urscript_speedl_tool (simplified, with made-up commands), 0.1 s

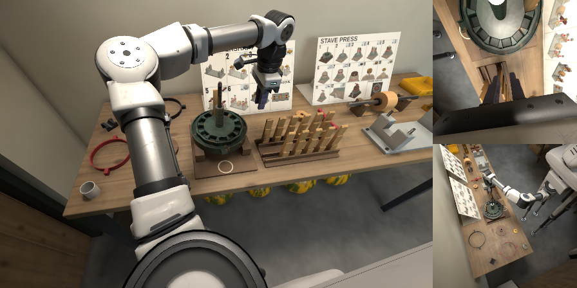R 146 381 508, -1 100 0, -17 0 99, 22. Base. Camera 1417, 0 76 65, 100 0 0

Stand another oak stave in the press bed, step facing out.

speedl(in_tool([-0.090, -0.055, 0.068, 0.00, 0.00, 0.00]), a=5)
rq_move(204)
set_base([0.000, 0.000, 0.00])
